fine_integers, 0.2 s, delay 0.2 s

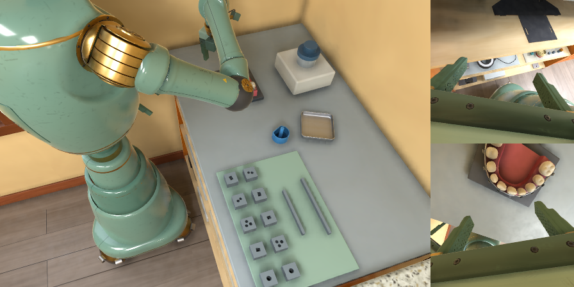R 429 -176 1022, 4 -7 -100, 11 -99 8, 102. L 267 32 804, 32 -69 -65, -86 -50 11, 110. Base. Camera -229 -713 1787, 42 36 -83, 64 -77 -1
42940,-17609,102215,30628,1741,628,10155,26721,3227,80365,21787,-11730,9147,11000,0,0,0

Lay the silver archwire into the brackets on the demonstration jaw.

42514,-17165,103195,30838,-2915,359,10655,26726,3224,80357,21786,-11733,9150,11000,-2,-3,-1
